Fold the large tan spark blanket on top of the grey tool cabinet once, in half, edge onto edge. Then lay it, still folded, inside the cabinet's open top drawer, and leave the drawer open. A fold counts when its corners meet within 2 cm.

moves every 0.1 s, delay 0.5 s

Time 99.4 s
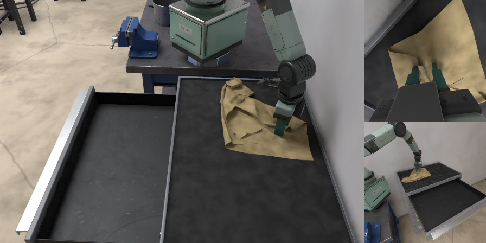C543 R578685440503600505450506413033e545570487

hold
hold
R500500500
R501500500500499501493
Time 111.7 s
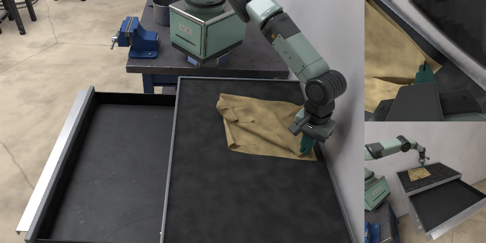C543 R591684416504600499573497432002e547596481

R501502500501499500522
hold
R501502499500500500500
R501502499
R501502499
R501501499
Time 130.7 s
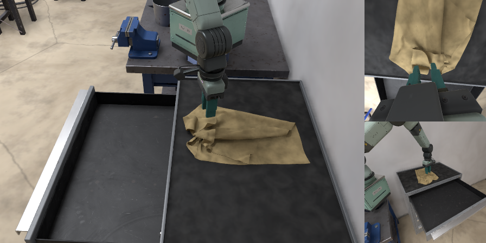C543 R520665438500600500529500404028e498553497

R500526499
R500525499
R501515500
R500506500
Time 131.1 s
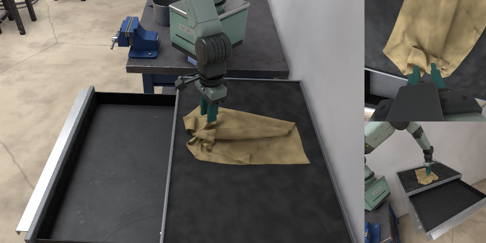C543 R520670437500600500549501413028e496557495

hold
hold
R499499501499500500472
hold
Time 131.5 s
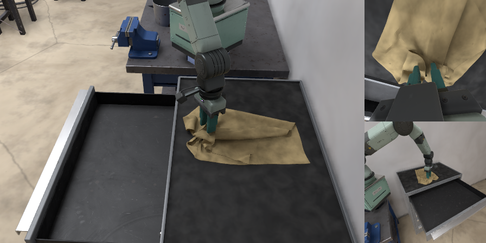C543 R520679436500600501549501413028e497564491

R498500502
R499500502
hold
R499498502
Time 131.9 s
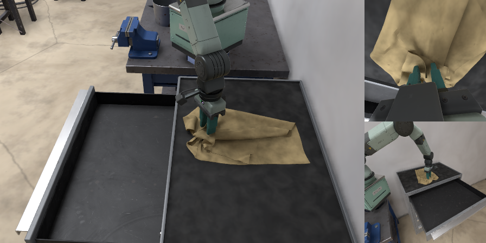C543 R520681436500600500549500413028e497565490

R497489506
R496478509501501500500e492483512
R495473512500508500500
R494474514500515500500
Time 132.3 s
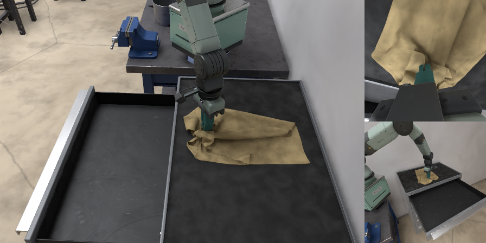C543 R519680437500600499549500413002e497564491

R494476514500519500500
R493476514501519500500
R493476514501519500500
R493475515500520500500
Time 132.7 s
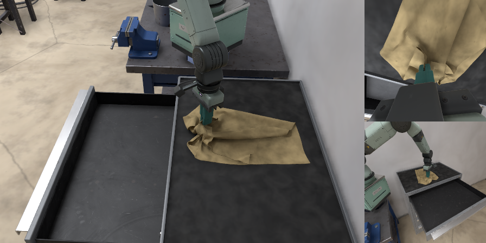C543 R518675440500600500548500412002e495560493

R493476515500520500500
R494477513500518500500
R496485508501512499500
hold
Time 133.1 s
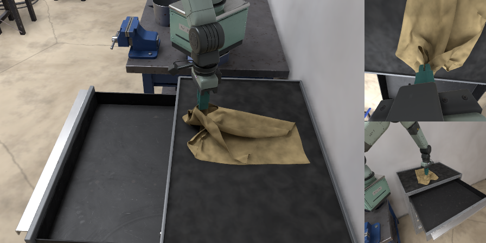C543 R515664446500600500523500403002e495550500

hold
hold
hold
hold
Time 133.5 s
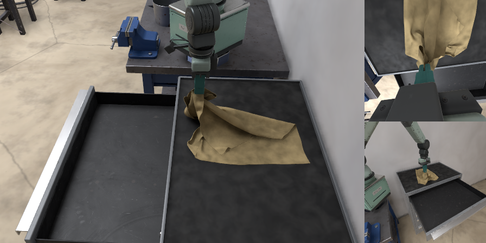C543 R513655451499600499497499400002e497541508

hold
R497487512500506501500
R493475523500512501500
R491468529500515500500
R491469529500515499500
R492469529500516500500
